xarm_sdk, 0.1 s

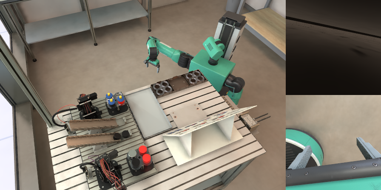R 294 -448 523, -1 -1 -100, 0 -100 1, 110. L 733 211 34, 95 -25 -19, 25 97 -2, 39. Base. Camera 1457 374 1926, -48 -39 -78, -62 79 -1
right.set_servo_cartesian([294.5, -448.2, 522.6, 179.6, 0.6, 0.0])
right.set_gripper_position(850)
left.set_servo_cartesian([732.9, 211.3, 33.8, -173.1, 79.2, 172.4])
left.set_gripper_position(300)
base.move(0.0, 0.0, 0.0)

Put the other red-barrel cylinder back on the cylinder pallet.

right.set_servo_cartesian([294.5, -448.1, 522.6, 179.5, 0.6, 0.0])
left.set_servo_cartesian([731.0, 212.4, 40.4, -167.3, 81.6, 178.6])
left.set_gripper_position(217)
base.move(0.0, 0.1, 0.0)
